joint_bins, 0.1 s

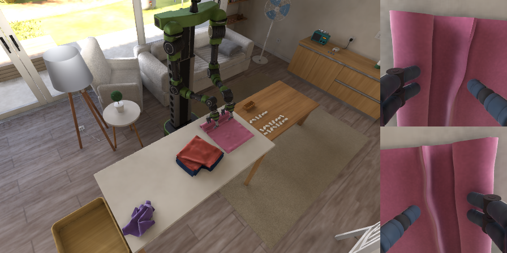R joints -16 -1 101 -12 -66 -160, 493 -131 835, -8 1 -100, -100 3 8, 56, tips 0 -37 146, 12 36 147, -12 36 147. L joints -24 2 97 -14 -66 -154, 493 48 834, -8 0 -100, 100 0 -8, 56, tips 0 38 145, 12 -36 147, -12 -36 147. Torso joints 672. Base. Camera 1259 -1083 2140, -49 45 -75, 63 78 5

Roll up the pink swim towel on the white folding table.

125 119 139 121 136 133 117 128 127 128 128 128 128 128 129 128 124 119 140 119 136 134 115 128 128 128 128 128 128 128 127 128 128 128 128 128
